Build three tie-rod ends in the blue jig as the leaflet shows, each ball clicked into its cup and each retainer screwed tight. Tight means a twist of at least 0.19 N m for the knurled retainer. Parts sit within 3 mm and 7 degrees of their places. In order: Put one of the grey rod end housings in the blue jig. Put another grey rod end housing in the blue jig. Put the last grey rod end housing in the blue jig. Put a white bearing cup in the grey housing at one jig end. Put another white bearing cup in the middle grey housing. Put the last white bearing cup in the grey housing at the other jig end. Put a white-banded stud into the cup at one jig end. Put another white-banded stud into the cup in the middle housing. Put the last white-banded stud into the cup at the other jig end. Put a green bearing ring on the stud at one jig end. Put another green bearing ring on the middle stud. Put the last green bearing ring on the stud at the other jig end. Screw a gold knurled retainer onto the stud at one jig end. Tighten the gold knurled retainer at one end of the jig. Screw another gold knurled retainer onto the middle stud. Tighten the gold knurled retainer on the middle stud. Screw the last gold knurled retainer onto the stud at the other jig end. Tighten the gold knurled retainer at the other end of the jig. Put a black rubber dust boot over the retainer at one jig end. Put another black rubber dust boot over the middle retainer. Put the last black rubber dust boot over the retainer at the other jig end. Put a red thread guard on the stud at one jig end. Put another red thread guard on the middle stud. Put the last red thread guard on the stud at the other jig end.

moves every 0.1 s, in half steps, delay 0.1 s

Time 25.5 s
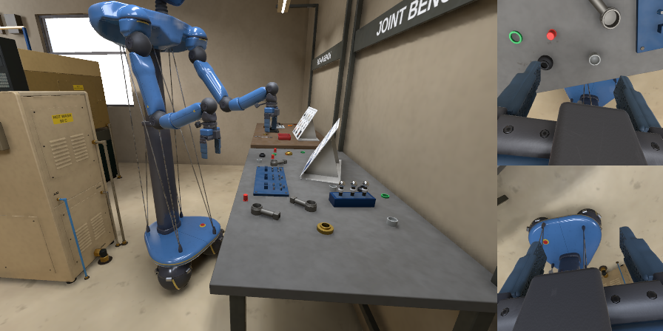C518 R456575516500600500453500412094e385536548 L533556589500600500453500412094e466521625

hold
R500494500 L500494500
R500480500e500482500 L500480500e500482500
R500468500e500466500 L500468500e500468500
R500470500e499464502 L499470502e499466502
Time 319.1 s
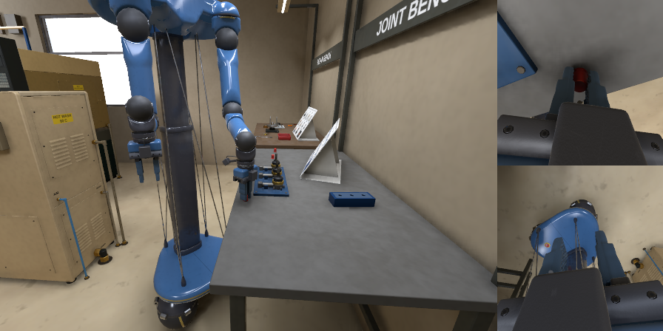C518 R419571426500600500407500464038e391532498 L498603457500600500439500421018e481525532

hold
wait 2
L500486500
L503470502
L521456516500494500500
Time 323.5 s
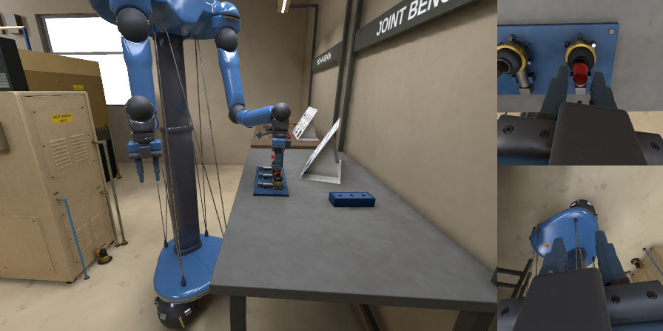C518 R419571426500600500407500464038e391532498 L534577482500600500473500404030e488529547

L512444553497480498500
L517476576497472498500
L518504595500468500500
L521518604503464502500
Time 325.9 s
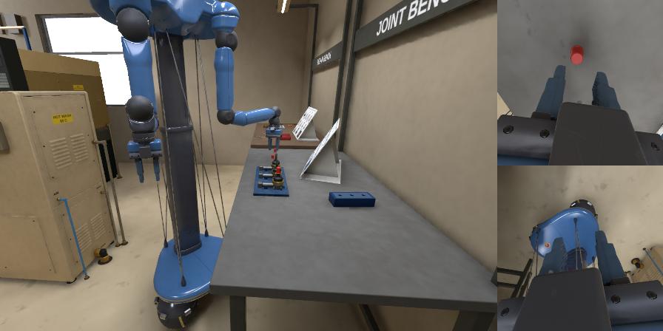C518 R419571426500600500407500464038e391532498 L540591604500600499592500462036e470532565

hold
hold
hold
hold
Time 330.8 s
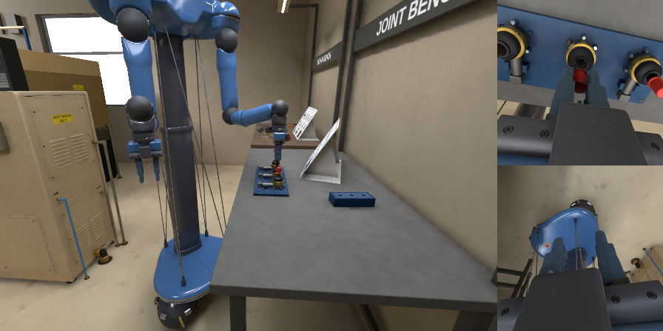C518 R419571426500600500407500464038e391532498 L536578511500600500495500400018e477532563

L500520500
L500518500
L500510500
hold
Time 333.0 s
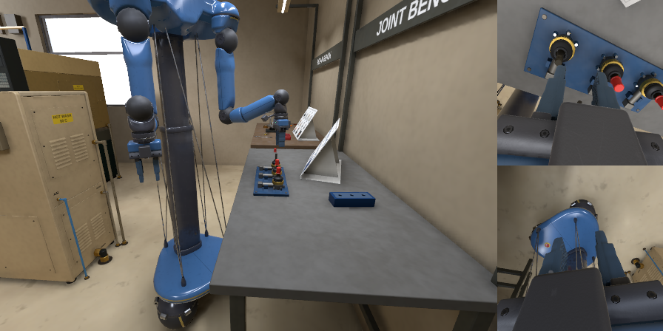C518 R419571426500600500407500464038e391532498 L541567534502600498523498403036e472532567

L523526601503466502500
L523526601503466500500
L523524601501466498500
L520524601500466500500
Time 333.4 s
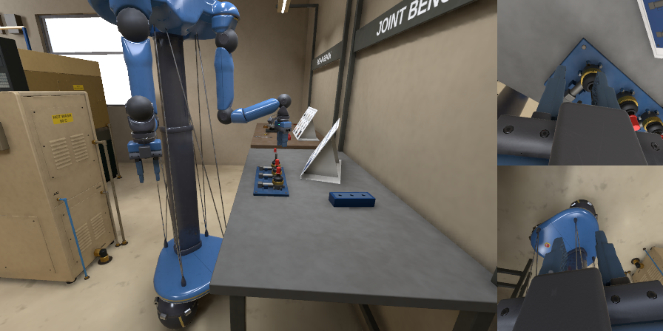C518 R419571426500600500407500464038e391532498 L547572557500600499547499412036e470532567

L520524601503466500500
L516524603503466500500
L511524604503464500500
L505524605502464501500
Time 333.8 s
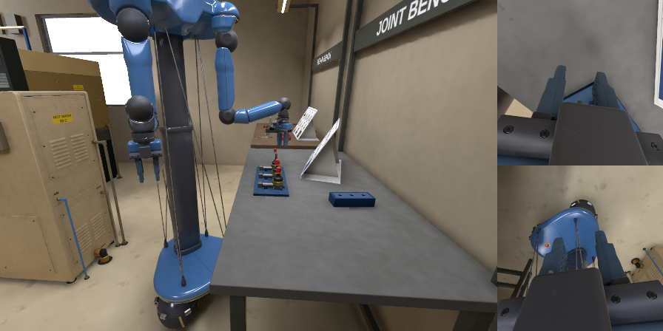C518 R419571426500600500407500464038e391532498 L550577579500600499568499427036e472532567

L501524604503466500500
L496524603503466500500
L495522605501466498500
L493524604500466500500
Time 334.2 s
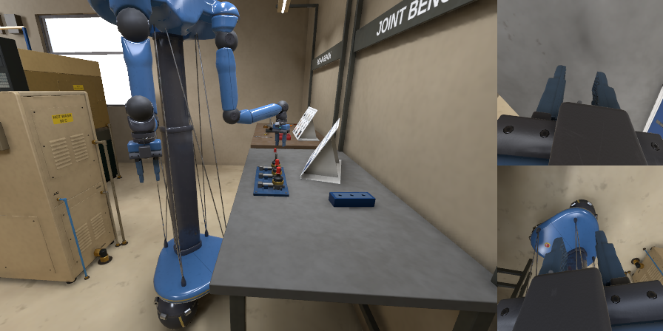C518 R419571426500600500407500464038e391532498 L550583602500600499585500447036e477532568

L495524605502466501500
L495524605502466501500
L493524604503466500500
L493522604503466500500
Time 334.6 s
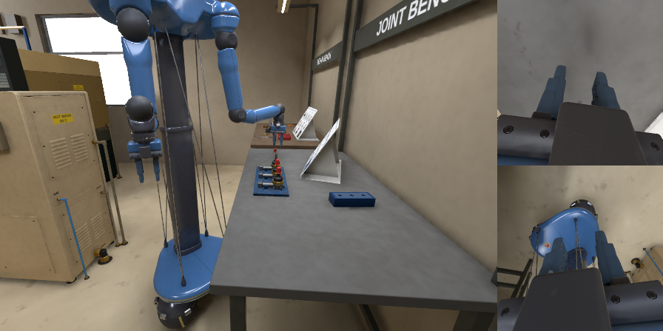C518 R419571426500600500407500464038e391532498 L549588624500600499596500471036e485531575

L493522601502468501500
L495518585502472501500
L498512559503480500500
L498506532501490498500
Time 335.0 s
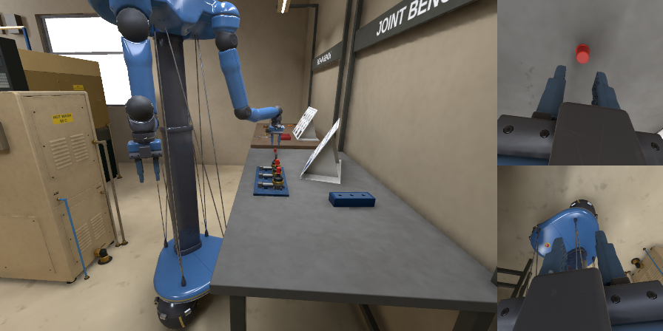C518 R419571426500600500407500464038e391532498 L547592644500600500600500493036e492528586

L499502512500496500500
hold
hold
hold
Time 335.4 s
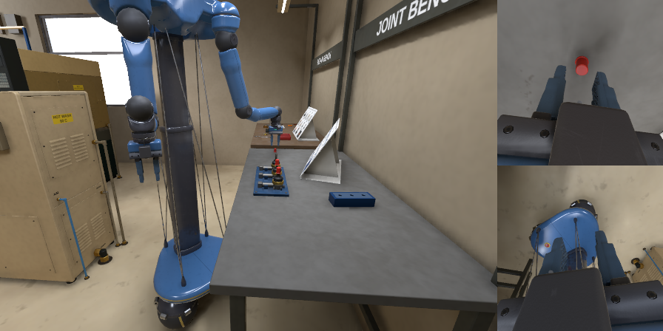C518 R419571426500600500407500464038e391532498 L547593647500600500600500496036e493527589

L502510501
L503522500
L504532498
L503538500
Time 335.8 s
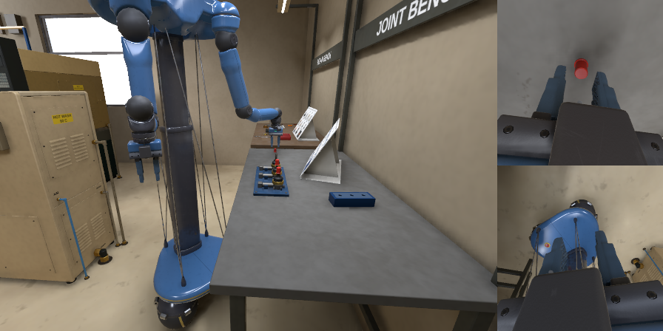C518 R419571426500600500407500464038e391532498 L547596647500600500600500496036e494527589

L501532498
L500522500500500500464
L500512500
hold
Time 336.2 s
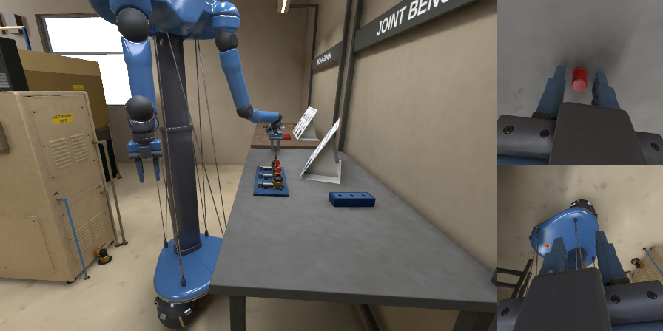C518 R419571426500600500407500464038e391532498 L548603647500600500600500496035e495526590

hold
hold
hold
hold
L498484499500506500500
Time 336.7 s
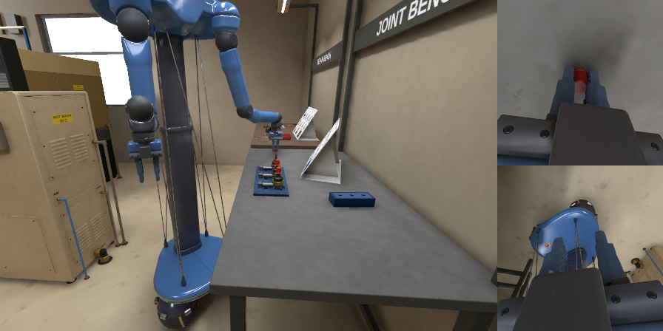C518 R419571426500600500407500464038e391532498 L548603647500600500600500496017e495526590

L499466492500512500500
L505462458500520500500
L507466422500528500500
L506470401500532500500
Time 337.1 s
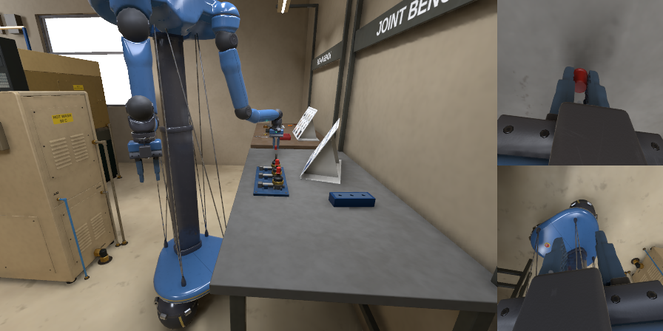C518 R419571426500600500407500464038e391532498 L549596640500600500599500484017e493528586

L507472392500534500500
L509476391500534500500
L509476393497534500500
L509476393497534500500
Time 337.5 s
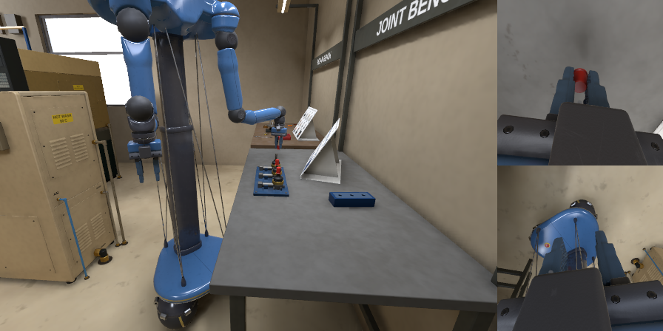C518 R419571426500600500407500464038e391532498 L550590617500600501592500460017e484531574

L507476392497534500500
L500476392499534502500
L495474392500534500500
L486474393498534499500
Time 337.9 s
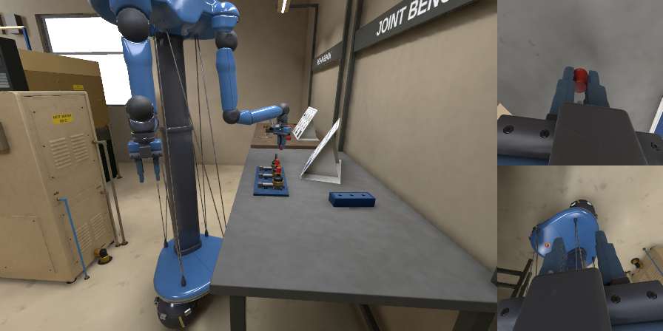C518 R419571426500600500407500464038e391532498 L551584594500600501578501438017e477532568

L478476394497534500500
L472476395497534500500
L471476397497534500500
L471474397499532502500
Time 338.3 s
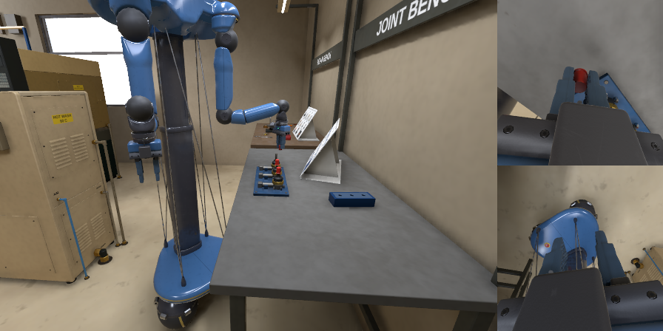C518 R419571426500600500407500464038e391532498 L546579570500600501559500420017e468532566

L469474396499532502500
L470476398497534500500
L472478405497532500500
L479482426499522502500
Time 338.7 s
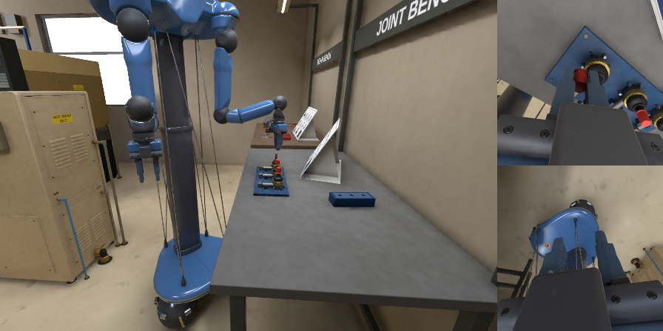C518 R419571426500600500407500464038e391532498 L540573548500600500538500407017e464532569

L487488452499514502500
L496496476497508500500
hold
L500500500500500500500
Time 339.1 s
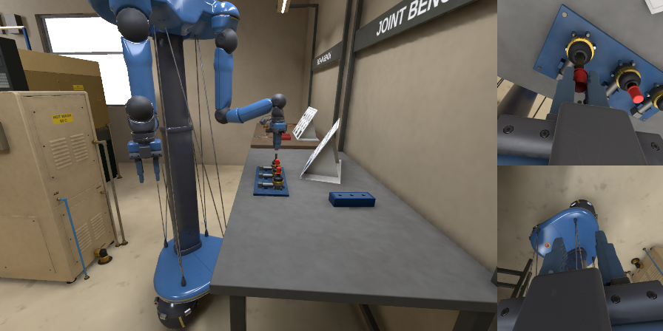C518 R419571426500600500407500464038e391532498 L538571539500600500528500404017e466532570

hold
L498500499
L500510500
L499522502
L499530502
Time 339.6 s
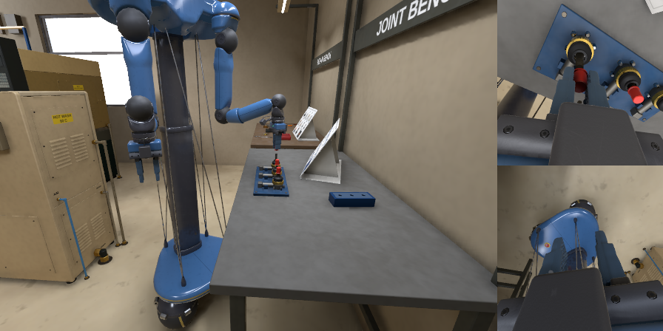C518 R419571426500600500407500464038e391532498 L537572539500600500529500404017e466532570

L499532502
L502528501
L500524500
L500520500
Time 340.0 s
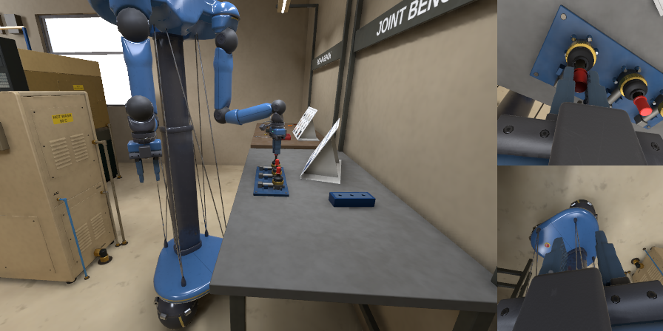C518 R419571426500600500407500464038e391532498 L537579539500600500529500404017e465532570

L500516500
L500510500
hold
hold
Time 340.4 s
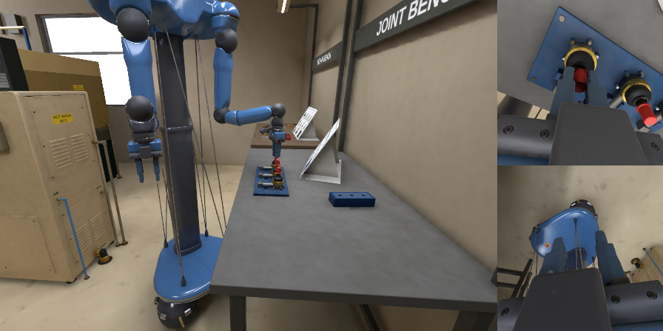C518 R419571426500600500407500464038e391532498 L537582539500600500529500404017e464531571

L500502500500500500514
L500502500500500500513
hold
hold
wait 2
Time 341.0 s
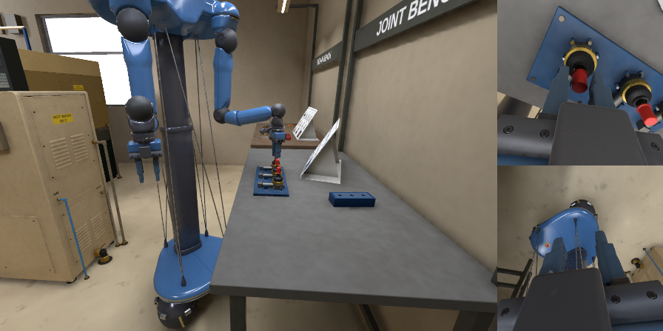C518 R419571426500600500407500464038e391532498 L537583539500600500529500404030e464531571

L500496500
L500482500
L504464501
L526448502500496500500
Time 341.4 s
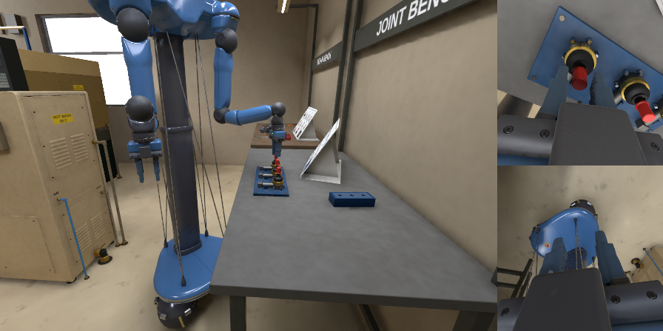C518 R419571426500600500407500464038e391532498 L537580539500600500529500404030e464532571

L554440506500492500500
L579460508500490500500
L598488510502486501500
L605502511502484501500
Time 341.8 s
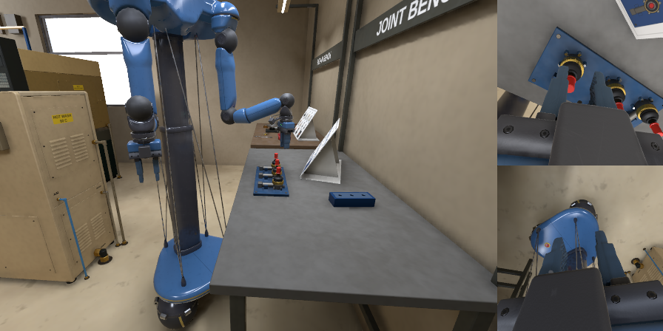C518 R419571426500600500407500464038e391532498 L551570541500600500535500406030e475532566

L599502509500486500500
L572500508500490500500
L544500506501494498500
L520500503
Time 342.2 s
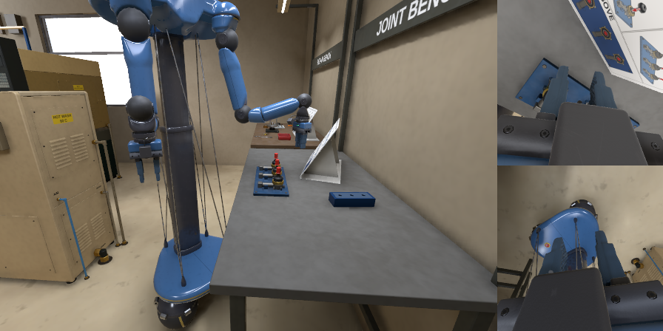C518 R419571426500600500407500464038e391532498 L570571543499600500543501410030e493530562

hold
hold
hold
hold
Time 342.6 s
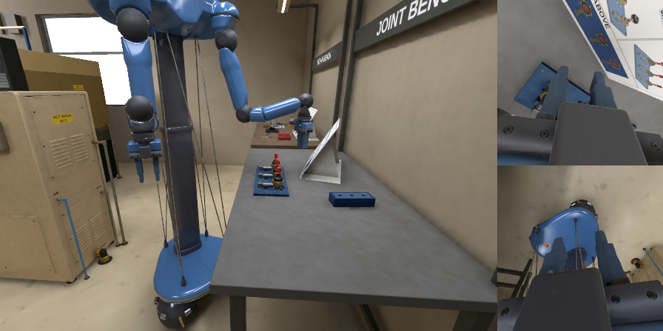C518 R419571426500600500407500464038e391532498 L571571543500600500544500410030e496529561

hold
hold
hold
hold
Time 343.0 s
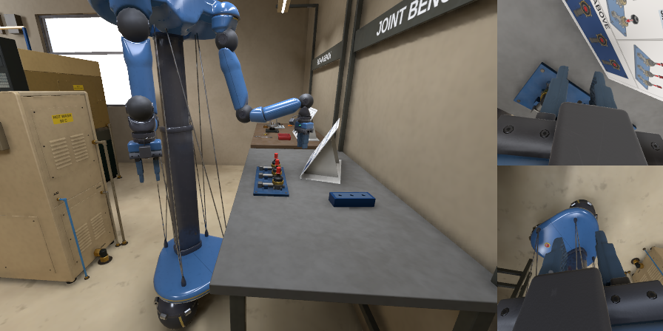C518 R419571426500600500407500464038e391532498 L571571543500600500544500410030e495529561

hold
hold
hold
hold
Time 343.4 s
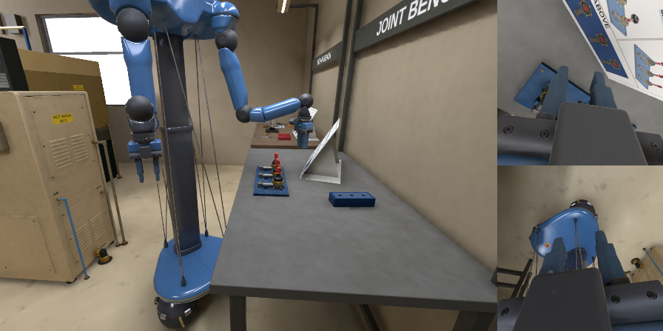C518 R419571426500600500407500464038e391532498 L571571543500600500544500410030e495529561

hold
